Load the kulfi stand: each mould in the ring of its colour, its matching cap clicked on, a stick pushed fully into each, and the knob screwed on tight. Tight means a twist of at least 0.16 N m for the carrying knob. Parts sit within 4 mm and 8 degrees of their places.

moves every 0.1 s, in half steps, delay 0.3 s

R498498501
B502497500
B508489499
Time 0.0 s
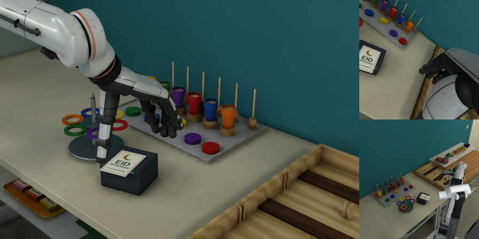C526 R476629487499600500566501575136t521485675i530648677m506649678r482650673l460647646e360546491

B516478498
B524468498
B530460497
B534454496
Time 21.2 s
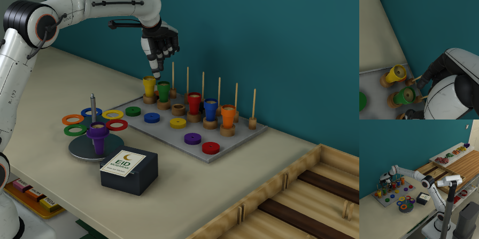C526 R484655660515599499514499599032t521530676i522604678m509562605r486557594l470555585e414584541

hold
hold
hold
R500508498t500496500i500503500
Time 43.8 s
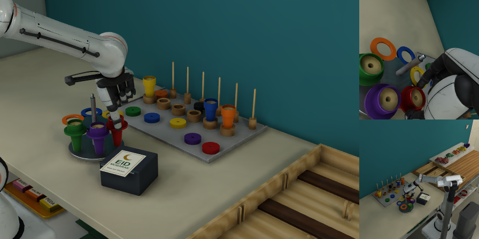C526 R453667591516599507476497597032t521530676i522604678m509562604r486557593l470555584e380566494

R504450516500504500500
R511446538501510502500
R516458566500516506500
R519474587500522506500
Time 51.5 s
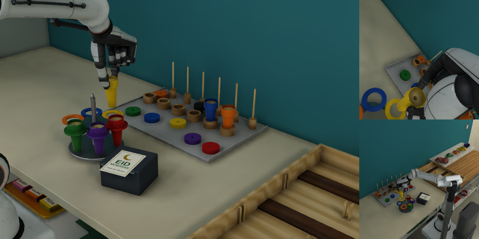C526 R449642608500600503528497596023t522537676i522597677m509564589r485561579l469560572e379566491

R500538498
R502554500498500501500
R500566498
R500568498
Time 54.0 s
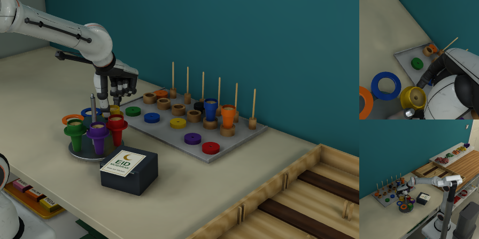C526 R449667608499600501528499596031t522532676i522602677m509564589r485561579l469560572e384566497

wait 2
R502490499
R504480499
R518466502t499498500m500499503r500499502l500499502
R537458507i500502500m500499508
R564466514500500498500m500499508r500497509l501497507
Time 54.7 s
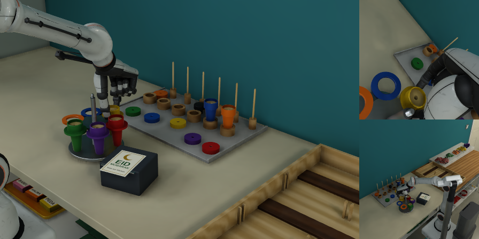C526 R450665608499600501528499596029t522532676i522600677m509564589r485561579l469560572e384566497

R585482521501500496500i500502500m500500509r500498506l501498504
R596492526t500499501m499499508r501497506l501498508
R598494527499502496500i500501501m499499507r500499507l501499506
R598492527m500500503l501499506
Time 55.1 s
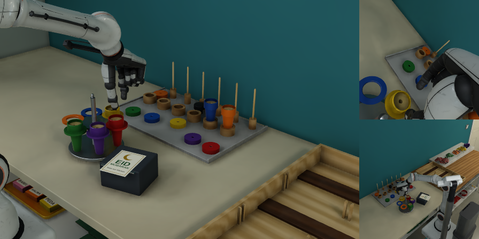C526 R460658610500600501528499596031t522530676i522602677m509563597r486558585l469557577e389566503

R596488526501500494500m500500502
R597492522502500492500
R596494518
R597494516501502494500m500500501
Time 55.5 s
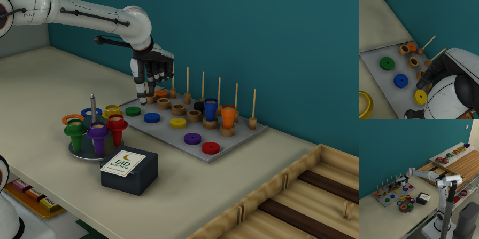C526 R479657616501600500528500596033t522529677i522604678m509562604r486557592l469556583e399569512

R596492520501502494500r500500501
R597494522501500494500
R596496522501500494500
R582502519501502494500
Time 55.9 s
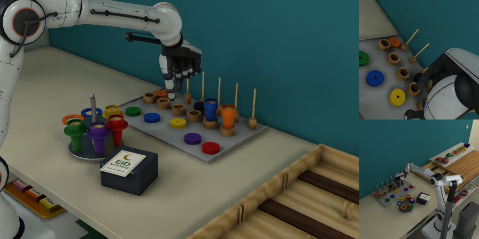C526 R500656620504600500528499596032t522529677i522604679m509562605r486557593l470555585e413574521

R566506517
R538510512
R515512506
R500508502501500496500
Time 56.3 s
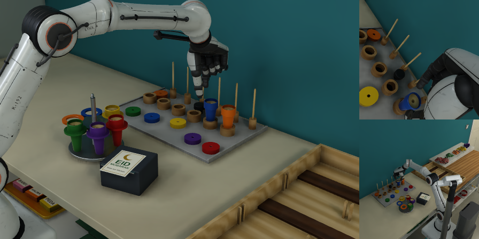C526 R523656626507600499528499596032t522529677i522604679m509562605r486557594l470555585e430587531

R496502499501500496500
hold
hold
R498506501t500498500i500501500
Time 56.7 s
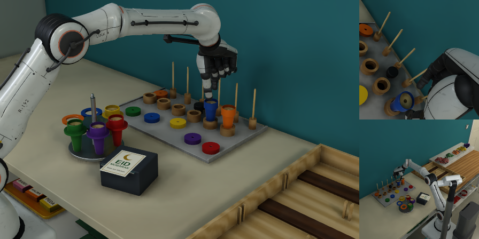C526 R526659627508600500529498596032t522529677i522604679m509562605r486557594l470555585e432589532

R497518503t500496500i500503500
R498534501
R500544500
R500538498
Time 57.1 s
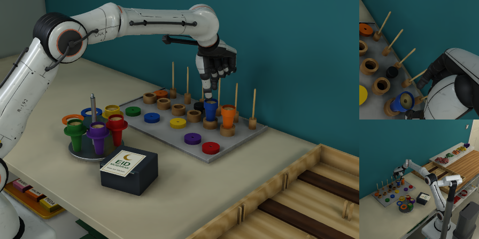C526 R526660628509600500529497596033t522529677i522604679m509562605r486557594l470555585e431588532

R499526498
R497510497
hold
R499498498
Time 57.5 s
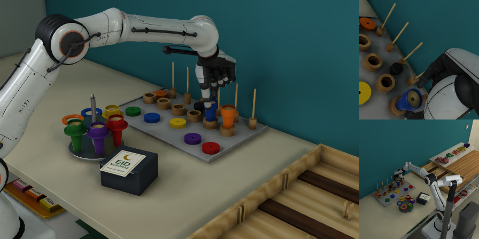C526 R526668628509600500529498596038t521526677i522607679m509562605r486557594l470555585e432589533

hold
Rt500505500i500496500
Rt500511500i500490500
Rt500504499i500497499
Rt500509498i500492498m500500498r500501498l501500498
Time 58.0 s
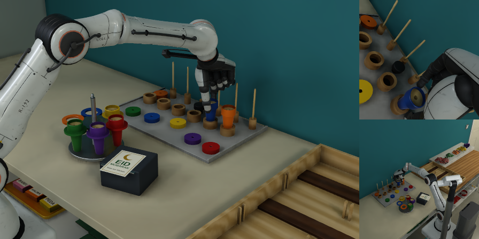C526 R526669628509600500529497596038t521526677i522607679m509562605r486557594l470555585e432589533

Rt500503500i499495500m500499500r500501500l501500500
Rt500502500i499497500m500500501
Ri500499500m500500501
Rt500507498i501493498m500501497r500500497l500501497
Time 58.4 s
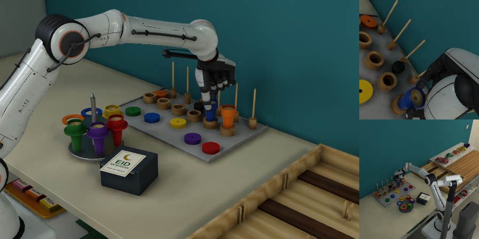C526 R526669628509600500529497596027t522533676i522600678m509562605r486557594l470555584e432589533

Rt501514497i502487497m500499495r500500496l501500496
Rt501514497i502486497m500500495r500500496l501501496
R499496498t501516497i502484497m500500495r500500496l501501496
R500488498i502484496m500500495r500500496
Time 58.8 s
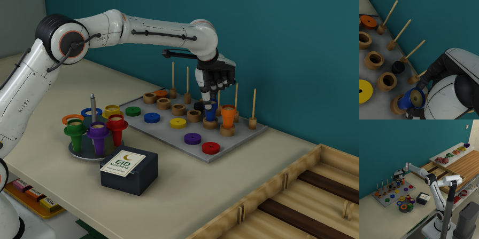C526 R526669628509600500529497596024t521535676i522598678m509562605r486557593l470556584e432589533

R500478498m500500496r500501496l500501497
R499462498m500500496r500501496l500501497
R499454498m500500496r500501496l500501497
R499458498
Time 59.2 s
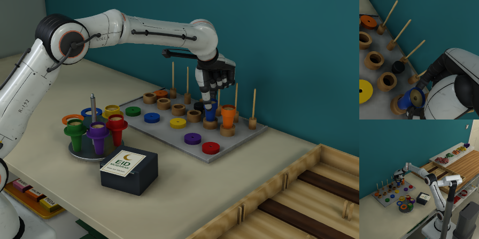C526 R526669628509600500529497596021t522537676i522597678m509562598r486557588l470557579e432589533

R496474499t501516496m500501496r500501496l500501497
R498488500
hold
Rm500501498r499502499l500501499
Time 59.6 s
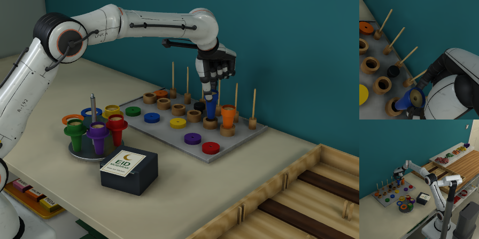C526 R526660627509600500529497596021t522537676i522596678m509562593r486558583l470558575e431588532

hold
R497496497
R495488497
R488478497
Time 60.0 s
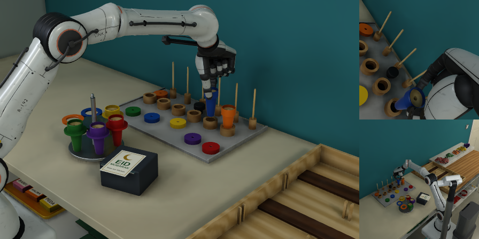C526 R526659628509600500529497596022t522537676i522596678m509563590r486559580l469559573e431588532

R463476491500498500500
R436476486500494500500
R414474482500494500500
R402470481500494502500
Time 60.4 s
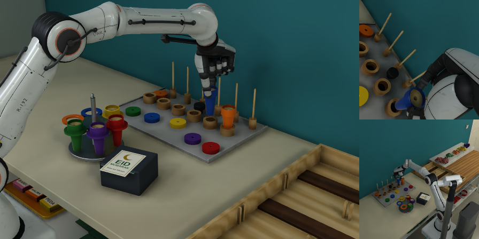C526 R524657627509600500528497596022t522537676i522596678m509564589r486560580l469560572e428585530

R397472482498492501500
R400476481498492501500
R399476485497492503500
R400472487497492503500
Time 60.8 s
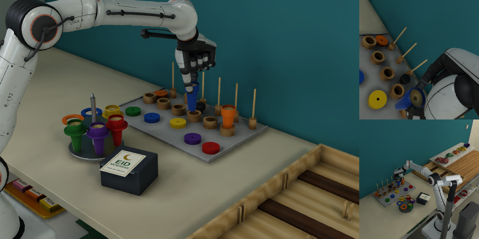C526 R505651624509600501524497597022t522537676i522596678m509564589r486560580l469560572e413575522

R399470485497492503500
R398470478497492503500
R399472477497492503500
R396472480499492504500
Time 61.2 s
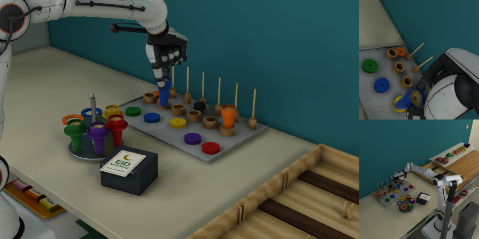C526 R486647621509600501519498598022t522537676i522596678m509564589r486560580l469560572e403570515

R395472484499492504500
R394470486497492503500
R395472484497492503500
R399478483498492501500
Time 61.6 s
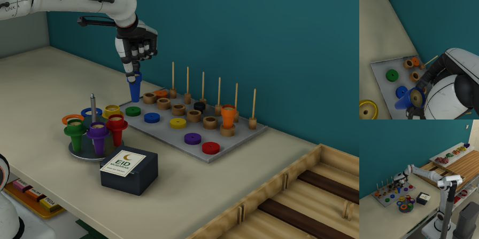C526 R463641617509600501514498599022t522537676i522596678m509564589r486560580l469560572e390566504

R417498485498494501500
R441520489499496504500
R468530494499496504500
R490526498
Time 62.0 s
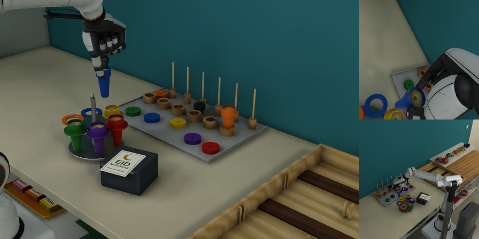C526 R440636614509600500508499600022t522537676i522596678m509564589r486560580l469560572e380566491

R500516498
R500504498
hold
hold
